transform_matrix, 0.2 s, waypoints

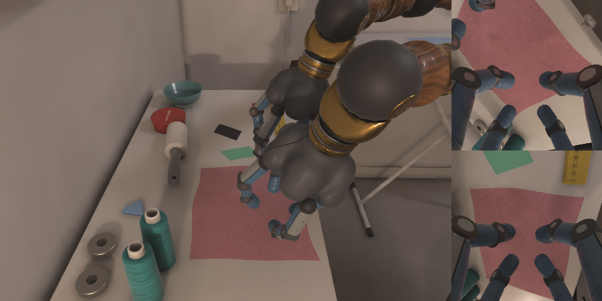R 839 -67 88, 34 1 -94, -69 68 -24, 44, tips 0 -34 178, 29 0 177, 0 29 177, -29 0 177. L 843 90 92, 31 -29 -91, -95 -8 -30, 52, tips 0 36 179, 35 0 179, 0 -35 179, -35 0 179. Camera 888 519 504, 7 -81 -58, -100 -6 -3
right matrix: -0.637 -0.693 0.337 0.839 -0.734 0.679 0.011 -0.067 -0.236 -0.241 -0.941 0.088; gripper: 0.044; thumb: 0.000 -0.034 0.178; index: 0.029 0.000 0.177; middle: 0.000 0.029 0.177; ring: -0.029 0.000 0.177
left matrix: -0.011 -0.950 0.311 0.843 -0.955 -0.083 -0.286 0.090 0.298 -0.300 -0.906 0.092; gripper: 0.052; thumb: 0.000 0.036 0.179; index: 0.035 0.000 0.179; middle: 0.000 -0.035 0.179; ring: -0.035 0.000 0.179

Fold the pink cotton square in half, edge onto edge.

right matrix: -0.637 -0.692 0.339 0.839 -0.733 0.680 0.012 -0.067 -0.238 -0.241 -0.941 0.088; gripper: 0.050; thumb: 0.000 -0.036 0.179; index: 0.036 0.000 0.179; middle: 0.000 0.036 0.179; ring: -0.036 0.000 0.179
left matrix: -0.010 -0.950 0.312 0.843 -0.954 -0.084 -0.288 0.090 0.300 -0.300 -0.906 0.092
